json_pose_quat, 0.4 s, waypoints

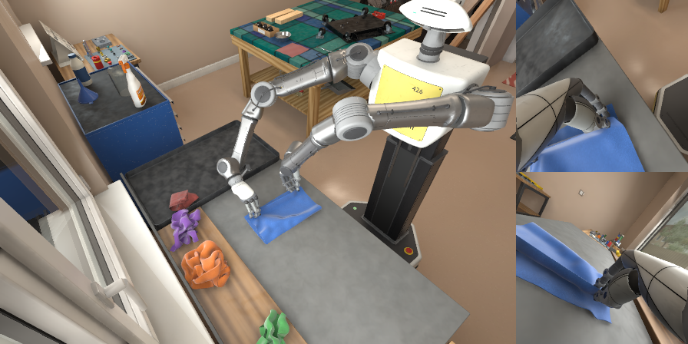R 643 -213 31, 3 42 -90, 6 90 43, 0, tips 17 41 135, 27 55 136, 7 58 137, -11 51 131. L 421 -212 32, -3 42 -91, -7 90 42, 0, tips 17 -43 136, 24 -59 136, 7 -56 138, -11 -52 132. Base. Camera 1027 448 1061, -37 -59 -72, -81 59 -7
{"right": {"position": [0.643, -0.213, 0.031], "rotation": [0.007, 0.034, 0.975, 0.218], "gripper": 0.000, "thumb": [0.017, 0.041, 0.135], "index": [0.027, 0.055, 0.136], "middle": [0.007, 0.058, 0.137], "ring": [-0.011, 0.051, 0.131]}, "left": {"position": [0.421, -0.212, 0.032], "rotation": [0.009, 0.040, -0.976, -0.215], "gripper": 0.000, "thumb": [0.017, -0.043, 0.136], "index": [0.024, -0.059, 0.136], "middle": [0.007, -0.056, 0.138], "ring": [-0.011, -0.052, 0.132]}, "base": [0.000, 0.000, 0.000]}

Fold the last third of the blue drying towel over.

{"right": {"position": [0.645, -0.215, 0.030], "thumb": [0.020, 0.064, 0.125], "index": [0.022, 0.041, 0.130], "middle": [0.006, 0.048, 0.132]}, "left": {"position": [0.421, -0.216, 0.030], "thumb": [0.020, -0.070, 0.125], "index": [0.022, -0.045, 0.130], "middle": [0.006, -0.045, 0.132], "ring": [-0.011, -0.051, 0.132]}}
